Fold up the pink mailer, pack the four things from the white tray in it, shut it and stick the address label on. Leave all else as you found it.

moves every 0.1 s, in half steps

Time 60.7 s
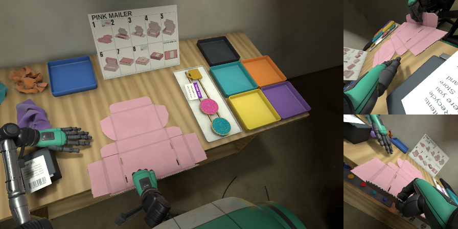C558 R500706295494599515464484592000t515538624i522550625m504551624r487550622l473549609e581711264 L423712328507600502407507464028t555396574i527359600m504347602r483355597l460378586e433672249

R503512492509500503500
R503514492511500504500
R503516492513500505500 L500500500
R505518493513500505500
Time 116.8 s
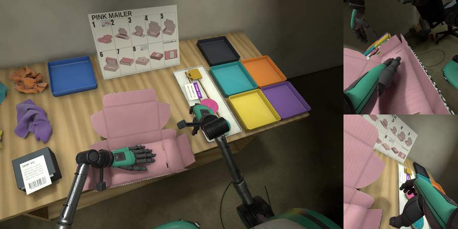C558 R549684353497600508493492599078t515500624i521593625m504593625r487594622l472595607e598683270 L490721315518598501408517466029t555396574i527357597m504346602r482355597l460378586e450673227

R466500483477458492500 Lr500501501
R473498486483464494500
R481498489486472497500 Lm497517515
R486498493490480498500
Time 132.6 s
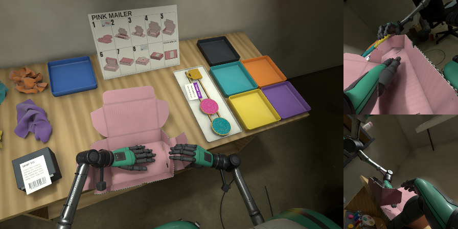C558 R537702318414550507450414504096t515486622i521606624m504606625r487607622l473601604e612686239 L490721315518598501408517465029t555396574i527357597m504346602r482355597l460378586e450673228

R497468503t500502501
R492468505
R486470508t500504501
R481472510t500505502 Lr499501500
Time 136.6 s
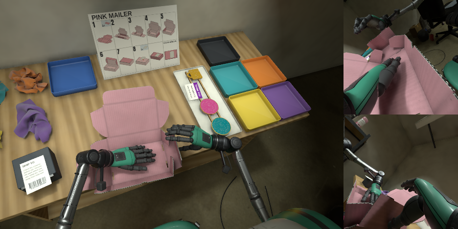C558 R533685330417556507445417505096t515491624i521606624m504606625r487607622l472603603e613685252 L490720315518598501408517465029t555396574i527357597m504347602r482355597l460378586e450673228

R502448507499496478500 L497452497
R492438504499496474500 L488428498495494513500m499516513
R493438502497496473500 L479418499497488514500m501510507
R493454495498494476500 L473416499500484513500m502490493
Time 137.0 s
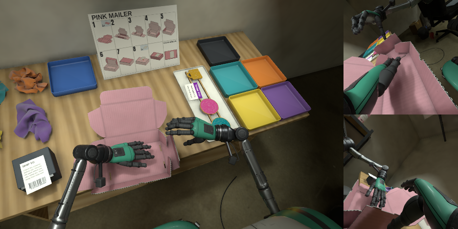C558 R533674331427569504431427504096t515488623i521606624m504606625r487607622l472603603e620681260 L488708315511599500408510461019t555396574i527357597m502366619r482355597l460378586e446670227

R494472493500494477500 L472418496502482511500m502485488
R495488492501494475500 L471420498502482511500m502486487
R495490492501492475500 L471424498500480511500m501493493
R495490492500492477500 L468438499499478508500m500494494
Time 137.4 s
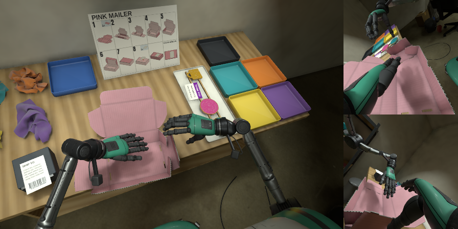C558 R532671330441581501419441500096t515488623i521606624m504606625r487607622l472603603e624676269 L482692315503600502414504450027t555396574i527357597m504350606r482355597l460378586e440665226

R493490491498492476500 L467452498498474506500m500496496
R495490492499492474500 L467460496497470503500
R495492492500492477500 L470462495497472503500
R498494495501496485500 L480476497497482501500
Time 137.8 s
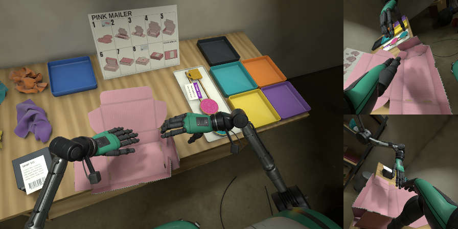C558 R531669328456590498411456496096t515488623i521606624m504606625r487607622l472603603e625671277 L475682314500600501425500434029t555396574i527357597m504346602r482355597l460378586e436662224

hold
hold
hold
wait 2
R499498497
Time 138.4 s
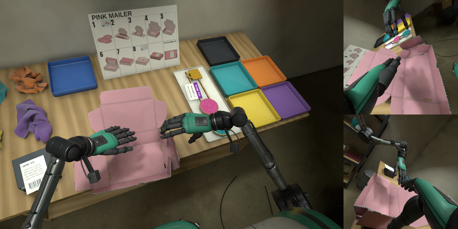C558 R532669328458591498409458495096t515488623i521606624m504606625r487607622l472603603e625670278 L474681314500600500427500431029t555396574i527357597m504346602r482355597l460378586e436662223

hold
hold
hold
Lt504502501i499501502m500501500
Lt519519511i498509510m500507506r500502503
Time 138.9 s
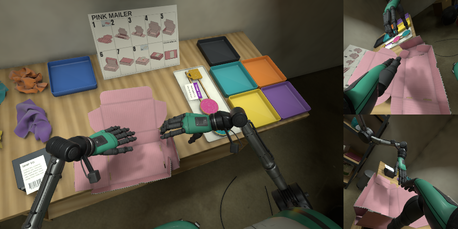C558 R531669327458591498410458495096t515488623i521606624m504606625r487607622l472603603e625670278 L474681314500600500427500431030t558398575i527357598m504348603r482355597l460378586e436662223

Lt522548530i496519518m500517514r502511511l502503503
Lt500575543i496527521m500530518r503521517l505508509
Lt456589539i496526516m500531515r504524517l510517515
Lt441570521i498519510m500525509r503519511l509514512
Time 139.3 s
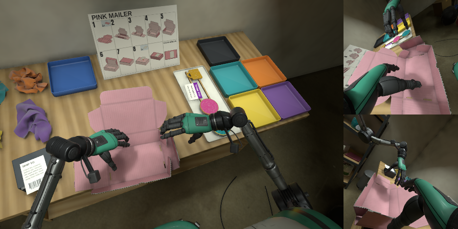C558 R531669327458591498410458495096t515488623i521606624m504606625r487607622l472603603e625670278 L474681314500600500427500431085t549484625i522388621m504381623r486378616l468390598e436662223

Lt459541504m500517504r502517507l506509507
Lt482518497r501512504
Lt492507498l501502502
Ll501501501
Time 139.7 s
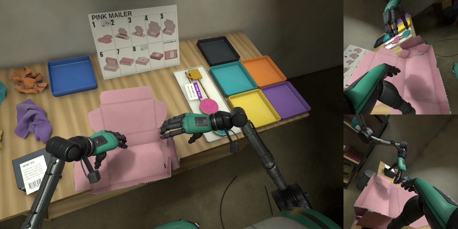C558 R531669327458591498410458495096t515488623i521606624m504606625r487607622l472603603e625670278 L474681314500600500427500431096t517512623i521394624m504394625r487392621l471395602e436662223

hold
hold
Lt499500500
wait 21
R473510492502496490500t500505501i500497501m500499500r500499500l500499501 L479500505499488502500t500499500i500501500m500501500r500502500l500501500
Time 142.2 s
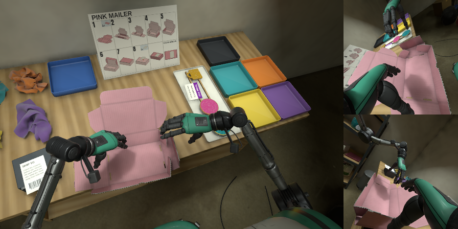C558 R531669327458591498409458495096t515488623i521605624m504606625r487607622l472603603e625670278 L474681314500600500427500431096t515512623i521394624m504394625r487393621l472396602e436662223

R448520485503492480500t500512502i500489502m500493500r500494500l500494503 L459502508497476503500t500494501i500507501m500507500r500508500l500505503
R433526484503490475500t500509501i500486501m500488500r500489500l500491505 L447504510497468503500t500491501i500508501m500512500r500513500l500508504
R433526484503490475500t500506500i500494500m500488500r500489500 L445504510497468501500t500492501i500508501m500511500r500506500
R432526481503490475500t500504500i500497500m500495500r500496500l500498501 L447502510497468501500t500493500i500506500m500505500r500505500l500502501
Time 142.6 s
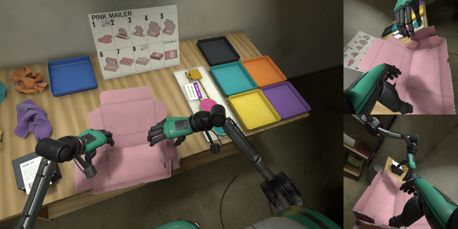C558 R518675324475597497404475488080t516499624i521593625m504594625r487595622l473593608e616669286 L463682316499600497444497417083t515503624i521404625m504406625r487403621l472404606e434661221

R434526482503492475500t499504500i500498500m500496500r500496500l500499501 L449500511497468503500t500495501i500503501m499500500l500502501
R438530483504492478500t500507501i500495500m500499500r500497500 L448500513497468503500t500488501i500506501m500502500
R442536485503492480500t500502500i500499500m500498500r500499500 L448502513497468501500t500499500i500501500m500501500
R452550486504494484500t500506500i500498500m500498500r500498500 L448502513497468501500t500502499
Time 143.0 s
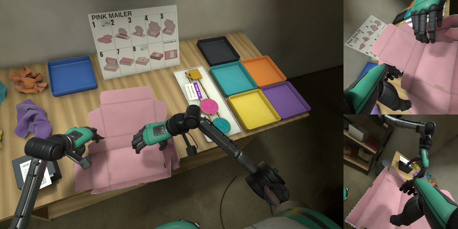C558 R507682321491600498402491482072t515504625i521590626m504592625r487593622l472593608e604667293 L453683318499600495465495407073t515496625i521408626m504407625r487406621l472405607e433660220

R463562491502494488500t500499500i500501500 L447502510497468503500
R471570491503496492500t500498500m500499500 L446500512497470503500
R473568492503496492500 L452506514495470502500t500501500
R481572493502498494500 L472530524493478502500
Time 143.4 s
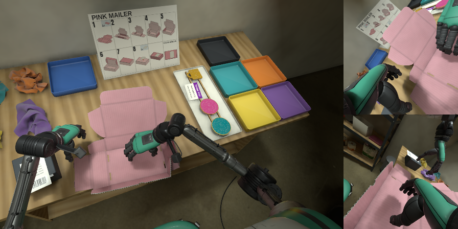C558 R501696319498600499402498478072t515503625i521591625m504591625r488591622l472593608e597669292 L442684321499600491486491401078t515500624i521407626m504407625r487406621l472405607e432659221

R488574498 L495556532490486503500
R498576499501500498500 L510576531490494503500
R501570503 L517582523492500504500
R502544501 L518580504495512502500
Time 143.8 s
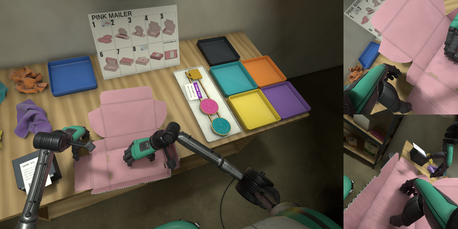C558 R500709319499600499402499478074t516501624i521591625m504590625r488591622l472593608e596671289 L444699326498599484489484402078t515500624i521407626m504407625r487406621l472405607e437661227

R501518498 L515570488500518500500
L509544480503514499500
Rt499502500 L506520477
L507502475502502501500
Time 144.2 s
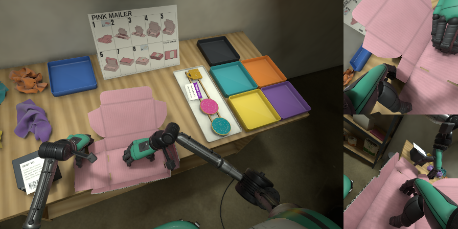C558 R499709319499600500402499479074t515501624i521591625m504590625r488591622l472593608e596671289 L446707322497599485481485403078t515500624i521406625m504407625r487406621l472405607e438664223

Rt499503500 L508500473502502501500
Rt499504500m500501501 L507498470502504501500
L506496472500506500500
Rm501501501 L509494476498506499500i500501500
